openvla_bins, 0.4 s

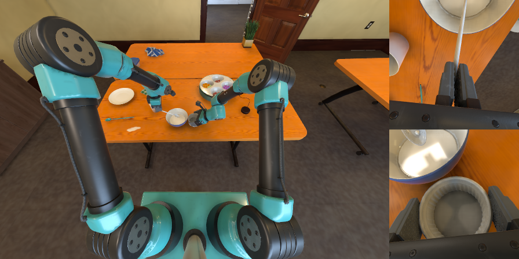R -3 -76 915, -78 12 62, 31 -78 54, 89. L -221 -129 811, -3 58 82, 13 81 -57, 6. Camera 750, 0 -57 -82

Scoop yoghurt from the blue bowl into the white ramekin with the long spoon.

128 128 128 128 128 128 216 127 141 147 129 133 123 0
